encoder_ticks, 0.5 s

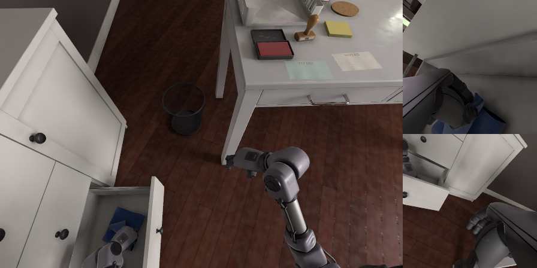R joints -11 10 139 30 -94 -24, 355 -223 487, 0 0 -100, 76 64 0, 60, tips 15 9 125, 24 84 125, 5 84 125, -11 40 66, -27 37 60. L joints -15 11 83 38 -52 -78, 296 303 163, 4 21 -98, -50 85 17, 0, tips 17 -41 123, 21 -57 125, 5 -54 124, -12 -43 56, -28 -40 51. Torso joints 50. Base. Head -20 62. Camera 221 -22 1145, 44 -16 -88, -34 -94 0
1920,2157,3633,2389,974,1772,60,15,9,125,24,84,125,5,84,125,-11,40,66,-27,37,60,1882,2173,2994,2478,1457,1163,0,17,-41,123,21,-57,125,5,-54,124,-12,-43,56,-28,-40,51,50,0,0,2048,1820,2753

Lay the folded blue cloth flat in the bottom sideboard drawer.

1919,2158,3634,2389,974,1773,60,16,9,125,24,85,125,5,85,124,-11,40,67,-27,37,60,1890,2166,2983,2476,1461,1153,12,15,-32,124,21,-61,125,5,-61,125,-12,-40,65,-27,-38,58,50,0,0,2048,1820,2753
